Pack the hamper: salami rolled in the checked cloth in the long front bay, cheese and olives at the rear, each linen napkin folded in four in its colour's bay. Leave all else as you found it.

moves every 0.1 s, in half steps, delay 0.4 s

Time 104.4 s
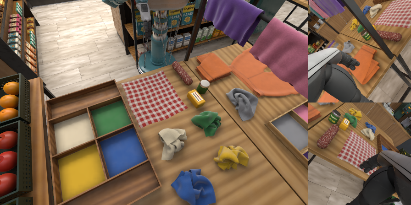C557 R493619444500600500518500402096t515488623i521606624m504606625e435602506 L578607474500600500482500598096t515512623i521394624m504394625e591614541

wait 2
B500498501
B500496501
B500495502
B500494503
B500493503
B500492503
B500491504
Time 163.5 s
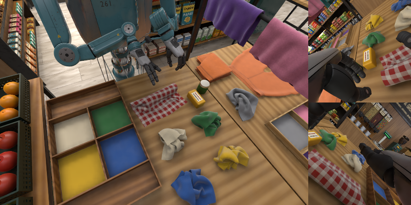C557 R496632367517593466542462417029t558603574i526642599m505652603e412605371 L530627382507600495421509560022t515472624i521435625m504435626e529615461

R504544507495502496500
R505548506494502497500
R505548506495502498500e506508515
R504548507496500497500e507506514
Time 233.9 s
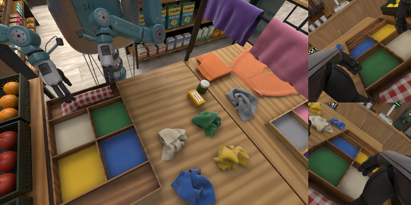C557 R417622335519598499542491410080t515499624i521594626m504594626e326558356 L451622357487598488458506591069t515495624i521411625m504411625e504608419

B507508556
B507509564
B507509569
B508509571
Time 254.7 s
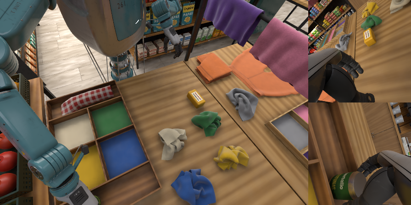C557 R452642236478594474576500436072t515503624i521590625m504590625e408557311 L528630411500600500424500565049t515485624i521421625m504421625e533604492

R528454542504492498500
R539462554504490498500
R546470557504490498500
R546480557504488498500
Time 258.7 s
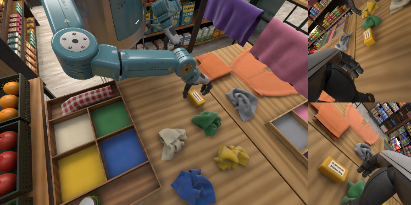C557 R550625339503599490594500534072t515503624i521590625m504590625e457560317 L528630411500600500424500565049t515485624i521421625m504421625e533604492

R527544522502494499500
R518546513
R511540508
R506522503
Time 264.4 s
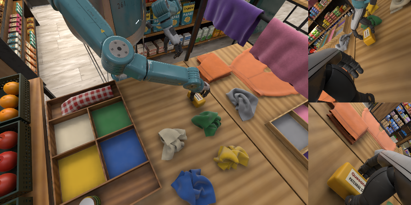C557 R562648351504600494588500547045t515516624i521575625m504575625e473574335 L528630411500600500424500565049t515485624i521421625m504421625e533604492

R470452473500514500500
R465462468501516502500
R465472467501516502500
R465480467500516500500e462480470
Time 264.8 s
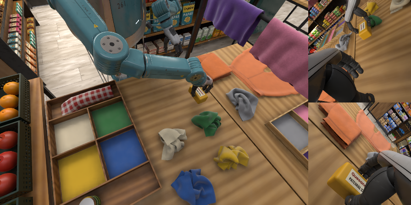C557 R560637350503600494591500542045t515516624i521575625m504575625e469567327 L528630411500600500424500565049t515485624i521421625m504421625e533604492

R465484467500518500500
R465484464500518500500
R464486462500518500500
R463488459500520500500
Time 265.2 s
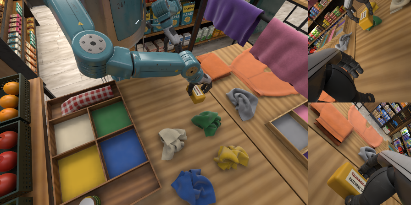C557 R552629343502600493595500531045t515516624i521575625m504575625e460563320 L528630411500600500424500565049t515485624i521421625m504421625e533604492

R463490459501520502500
R462490457501520502500
R462490457500518500500
R461490455500518500500
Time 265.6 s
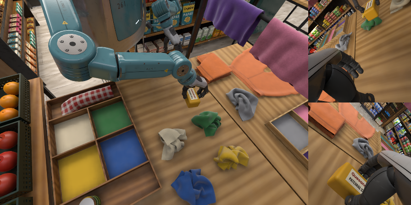C557 R546626336502600493598500520045t515516624i521575625m504575625e454561316 L528630411500600500424500565049t515485624i521421625m504421625e533604492

R460490453500520500500
R460492453500520500500e460486489
R460494453498518501500
R462494452498518501500
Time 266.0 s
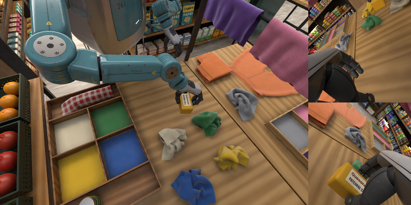C557 R536624325500600493600500503045t515516624i521575625m504575625e442560312 L528630411500600500424500565049t515485624i521421625m504421625e533604492

R462494452500520500500
R461494451500520500500
R462496452501518502500
R463498454501518502500
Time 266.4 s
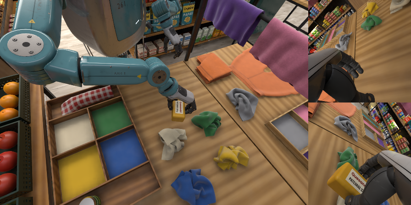C557 R528623315499600493599500489045t515516624i521575625m504575625e433557310 L528630411500600500424500565049t515485624i521421625m504421625e533604492

R463498454500520500500
R462498452500520500500
R464498453500522500500
R464498453498522501500
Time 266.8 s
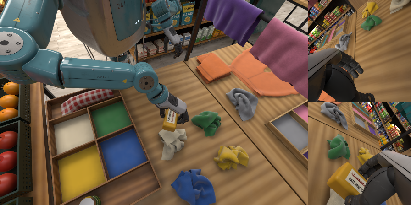C557 R519622305498600493597501475045t515516624i521575625m504575625e425556309 L528630411500600500424500565049t515485624i521421625m504421625e533604492

R463500451498522501500
R462502450500522500500e478490500
R462502448500522500500e482488500
R462502448500522500500
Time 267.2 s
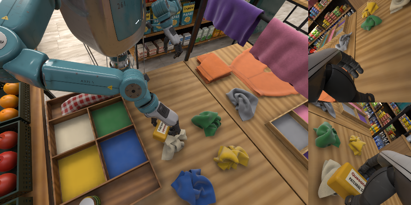C557 R512622296497600494592500462045t515516624i521575625m504575625e420556309 L528630411500600500424500565049t515485624i521421625m504421625e533604492

R463504447500522500500
R463506447500522500500
R464506449498522501500
R465506450498522501500
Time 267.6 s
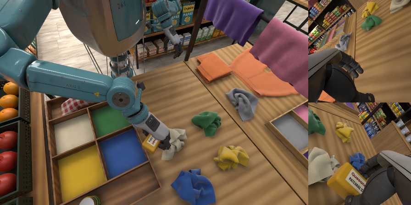C557 R503623283496600494584501445045t515516624i521575625m504575625e415554309 L528630411500600500424500565049t515485624i521421625m504421625e533604492

R465506450500522500500
R465508450499522498500
R467510454499522498500
R470510455500524500500
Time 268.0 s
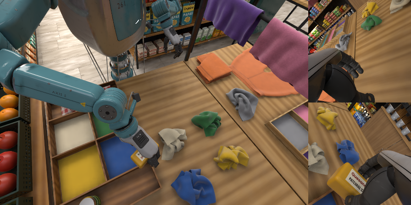C557 R495624272495600495574501432045t515516624i521575625m504575625e412554310 L528630411500600500424500565049t515485624i521421625m504421625e533604492

R473510458498522501500
R475512461498522501500
R477516465500522500500
R481524467500518500500
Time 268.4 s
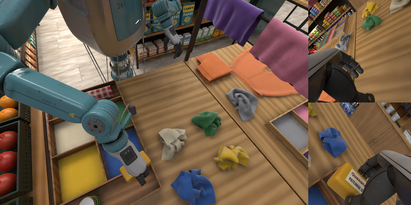C557 R489626263495600496563500422045t515516624i521575625m504575625e412554310 L528630411500600500424500565049t515485624i521421625m504421625e533604492

R484534470498512501500
R488534477498508501500
R493528486500506500500
R496516493e511502499
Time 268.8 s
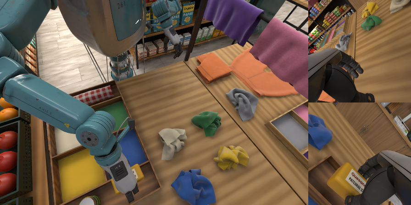C557 R483630254494600497547500412045t515516624i521575625m504575625e414557310 L528630411500600500424500565049t515485624i521421625m504421625e533604492

Rt500522496i500486497
hold
hold
R500502500
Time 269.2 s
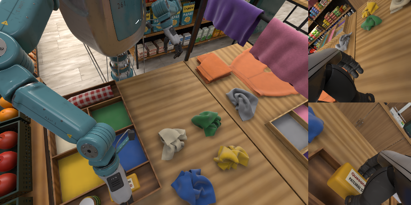C557 R480636249493600497543500409045t515516624i521575625m504575625e417559310 L528630411500600500424500565049t515485624i521421625m504421625e533604492

R500510500
R499516503
R499520503
R498524501
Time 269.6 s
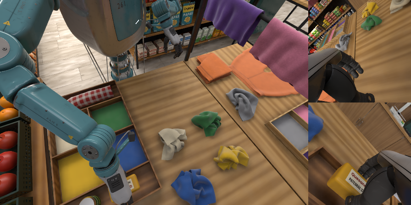C557 R480637249493600497542500409045t514516624i521575625m504575625e418559310 L528630411500600500424500565049t515485624i521421625m504421625e533604492

R500524500
R500522500499502498500
R499522503
R499518503
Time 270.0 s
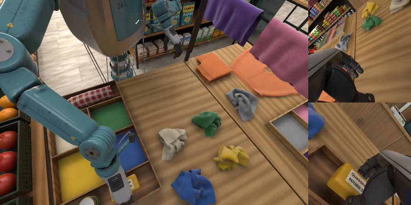C557 R480640249493600497542500409045t514516624i521575625m504575625e419560310 L528630411500600500424500565049t515485624i521421625m504421625e533604492

R500512500
hold
hold
hold
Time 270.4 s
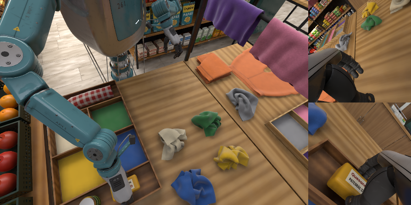C557 R480646250494600497542500409045t514516624i521575625m504575625e421564311 L528630411500600500424500565049t515485624i521421625m504421625e533604492

R500500500t502522496
hold
R500502500
R500504500
R500504500
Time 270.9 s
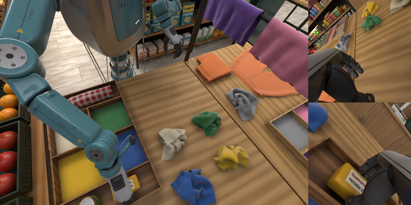C557 R480648249494600497542500409045t514516624i521575625m504575625e421564311 L528630411500600500424500565049t515485624i521421625m504421625e533604492

R500504500
R500504500500498500500
R500506500
R500506500
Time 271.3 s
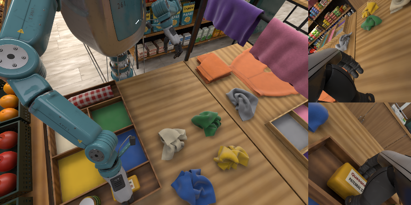C557 R480649249494600497541500409045t515516624i521575625m504575625e422565311 L528630411500600500424500565049t515485624i521421625m504421625e533604492

R500504500
R500504500
hold
R500498500
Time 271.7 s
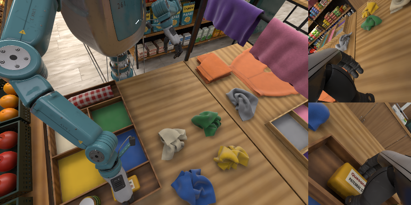C557 R480650249494600497542500409045t515516624i521575625m504575625e422566311 L528630411500600500424500565049t515485624i521421625m504421625e533604492

hold
R500500500
hold
hold
hold
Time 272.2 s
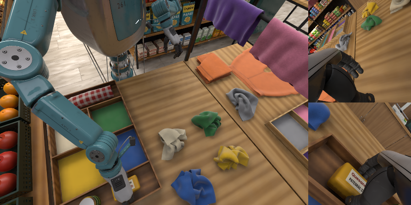C557 R480650249494600497542500409045t515516624i521575625m504575625e422566311 L528630411500600500424500565049t515485624i521421625m504421625e533604492

Rt502517498i500490499m500494499
Rt501506500i500497500m500498500
Rt500499500i500501500m500501500
Rt500499500m500501500
Rt500498500i500502500m500502500
Rm500502500
Rt500498500
hold
Rt500497500m500502500
Rm500503500
Rt500496500
hold
Rt500495499
Rm500504500
hold
Rt500494500
R500498500m500505500
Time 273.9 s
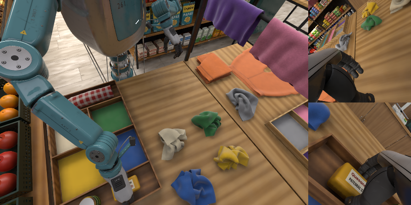C557 R480650249494600497542500409049t515514624i521578626m504577625e422566311 L528630411500600500424500565049t515485624i521421625m504421625e533604492

R500494500t500493500
R500488500
R500484500501500502500t500493500m500505500
R499486503m500501500
R501486502m500498500
R498484501m500497500
R498484501
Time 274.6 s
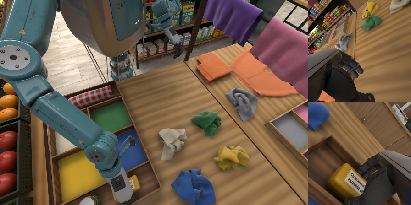C557 R480649249494600497542499409053t515512624i521578626m504580625e422565311 L528630411500600500424500565049t515485624i521421625m504421625e533604492

R500488500t500503500
R502492499t500505500
Rt500506501i500501500
R500498500
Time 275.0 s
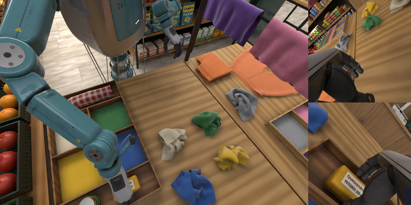C557 R480645249493600497542500409057t515507624i521578626m504580625e420563311 L528630411500600500424500565049t515485624i521421625m504421625e533604492

hold
hold
R503484501t500502500i500497500m501497500
R503468501t500504500i500495500m501495500
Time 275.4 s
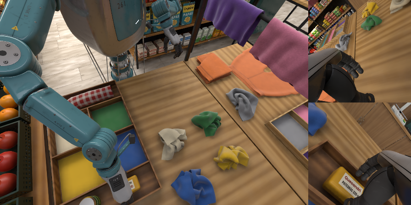C557 R480644249493600497542500409052t515512624i521579626m504579625e420562311 L528630411500600500424500565049t515485624i521421625m504421625e533604492

R505458502500498500500t500505500i500495500
R509456504499494498500t500505500i500496500m500496500
R512464505499484498500t500501500i500499500m499500500
R513476507500474500500t500505499i500495499m500498500
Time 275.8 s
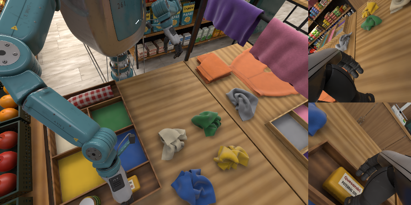C557 R480641249493600497542500409048t515514625i521577626m504578625e419561310 L528630411500600500424500565049t515485624i521421625m504421625e533604492

R518480509499468503500t500502500i500499500
R519482510498466501500t500506499i500496499
R521486514500466500500t500501500i500502500
R522488516500468500500t500499500
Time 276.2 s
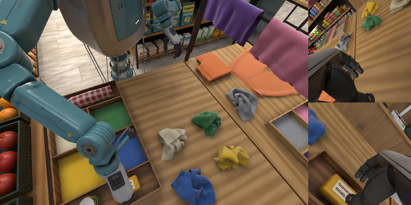C557 R482633250494600496550500413040t515519625i521573626m504574625e416558310 L528630411500600500424500565049t515485624i521421625m504421625e533604492

R524488517498468501500
R524490517498466501500
R525492518500466500500
R525494518500468500500
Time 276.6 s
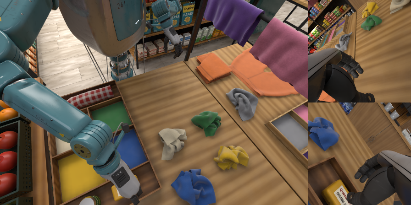C557 R487630253494600494570499428034t515523624i521571625m504572625e415556310 L528630411500600500424500565049t515485624i521421625m504421625e533604492

R524496517498468501500
R524498517499466503500
R523500518499466503500e516500501
R523500518498466501500e518502500
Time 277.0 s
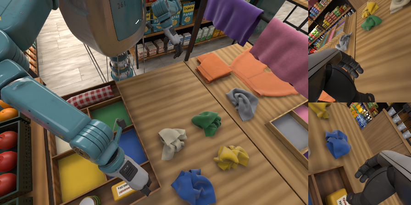C557 R491628256496600492584499445036t515521624i521572625m504572625e416556310 L528630411500600500424500565049t515485624i521421625m504421625e533604492

R522500516497468499500e516506501
R521502518500466500500
R522500516500466500500
R523500518498466501500
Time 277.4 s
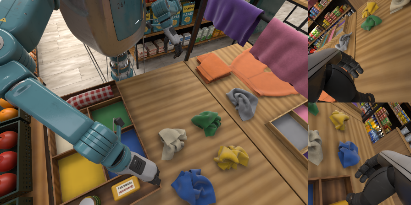C557 R497627260497599490595500470036t515521624i521572625m504572625e420557309 L528630411500600500424500565049t515485624i521421625m504421625e533604492

R522500520497468499500
R522500520497468499500
R524500519498466501500
R524500519498466501500
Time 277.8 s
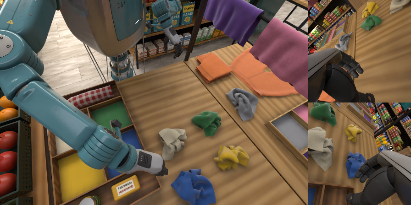C557 R501627263500599489600499492036t515521624i521572625m504572625e423559310 L528630411500600500424500565049t515485624i521421625m504421625e533604492

R524500519500468500500
R522500520500468500500
R520500517498474501500
R515500512498482501500
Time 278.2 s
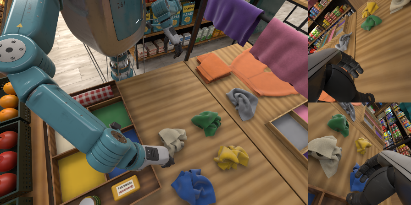C557 R507627268503599487598499520036t515521624i521572625m504572625e431562311 L528630411500600500424500565049t515485624i521421625m504421625e533604492

R505500506500490500500
hold
R500500500
hold
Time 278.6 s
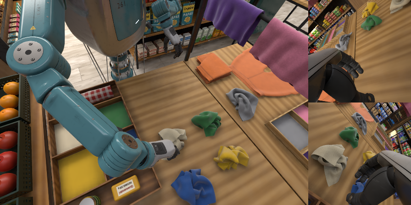C557 R512627272506599487592500540036t515521624i521572625m504572625e438563312 L528630411500600500424500565049t515485624i521421625m504421625e533604492

R500502500 L500502500
R500512500e498526501 L500512500e471532501
R500530500e497560504 L500528500e445566502
R500546500e499582507 L500542500e432582499
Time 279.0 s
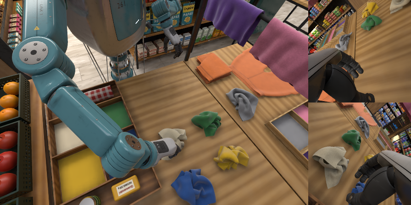C557 R512627273506599488591500542036t515521624i521572625m504572625e439563312 L528630411500600500424500565049t515485624i521421625m504421625e533604492

R501548497e502582508 L502546499500500500500e431578498
R499544498e501576506 L500544500e432572495
R500530500e497570504 L500532500e437566488
R500512500e500550504 L500516500e441546486
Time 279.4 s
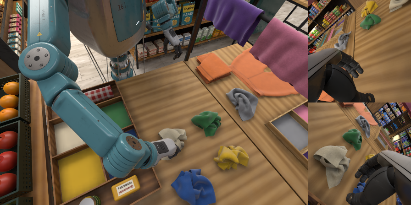C557 R512632273506599488591500542036t515521624i521572625m504572625e438574313 L528634411500600500424500565049t515485624i521421625m504421625e524615493

Re503522505 Le460520492
hold
hold
L500502500
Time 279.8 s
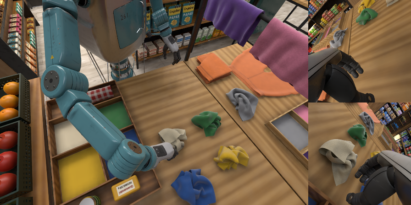C557 R512640272506599488591500542036t515521624i521572625m504572625e438588314 L528642411499600500424499565049t515485624i521421625m504421625e510629491

hold
R506502503
R513504507501502502500
R519510510504502503500
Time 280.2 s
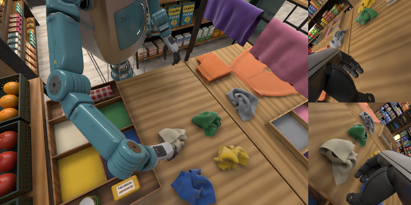C557 R512640272506599488591500542036t515521624i521572625m504572625e439589315 L528642411500600500424500565049t515485624i521421625m504421625e508629491

R524514515505502502500
R524518517505502502500
R523520513504502503500
R522522511505502504500
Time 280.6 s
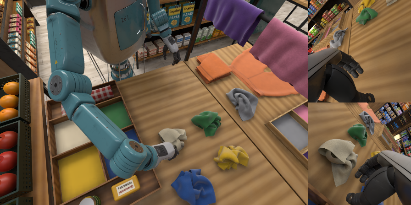C557 R513640273506599488591500542036t515521624i521572625m504572625e440589315 L528642411500600500424500565049t515485624i521421625m504421625e508629491

R519522510506504503500
R514522509
R511526508
R509528504500500500500
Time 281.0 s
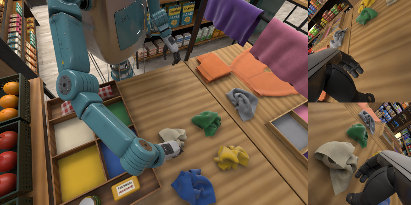C557 R518644276504600492591500540036t515521624i521572625m504572625e445590316 L528642411500600500424500565049t515485624i521421625m504421625e508629491

R509530504
R505526502
R504522503
hold
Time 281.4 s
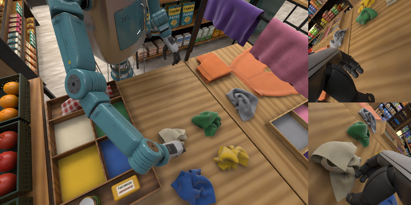C557 R522650279502600495592500539036t515521624i521572625m504572625e452590319 L528642411500600500424500565049t515485624i521421625m504421625e508629491

R500506500
hold
R500500500
hold
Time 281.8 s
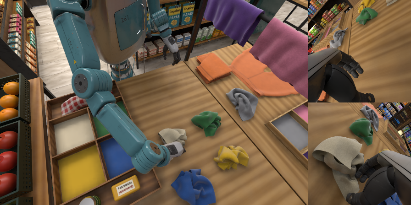C557 R523655279502600495592500539036t515521624i521573625m504572625e455590320 L528642411500600500424500565049t515485624i521421625m504421625e508629491

hold
hold
hold
R500504500
R500506500
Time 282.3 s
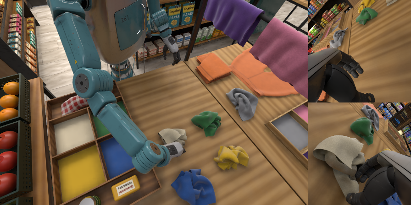C557 R523655279502600495592500539036t515521624i521573625m504572625e455590320 L528642411500600500424500565049t515485624i521421625m504421625e508629491

hold
R500502500
R500504500
R500506500
hold
R500502500
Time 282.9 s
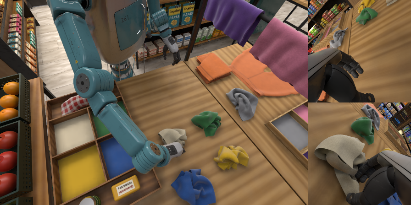C557 R523656279502600495592500539036t515521624i521573625m504572625e456590320 L528642411500600500424500565049t515485624i521421625m504421625e508629491

R500504500
hold
R499506498i500500501
hold
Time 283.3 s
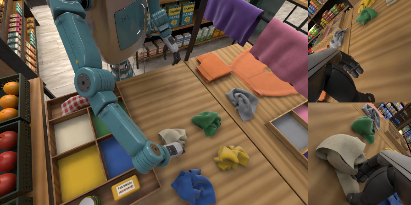C557 R523657279502600495592500539036t515521624i521573625m504572625e456590320 L528642411500600500424500565049t515485624i521421625m504421625e508629491

hold
hold
hold
Rt500503500i500496500m500497500
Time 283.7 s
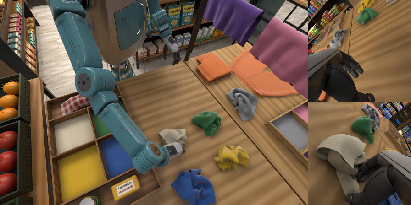C557 R523657279503600495592500539036t515521624i521572625m504572625e457589321 L528642411500600500424500565049t515485624i521421625m504421625e508629491

Rt500505500i500494500m500496500
Ri500494500m500496500
Rt500504500i500493499m500496500
Rt500504500i500493499m500496500
R498508501t500504500i500494500m500496500
Rt500504500i500496500m500496500
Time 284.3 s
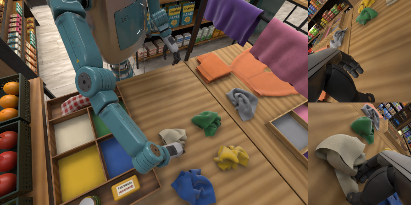C557 R523656279503600495592499539030t515524624i521568626m504569625e457589321 L528642411500600500424500565049t515485624i521421625m504421625e508629491

Rt500505500i500496500m500496500
Rt500504500i500495500m500496500
Rt500505500m500495500
Rt500505500i500495500m500495500
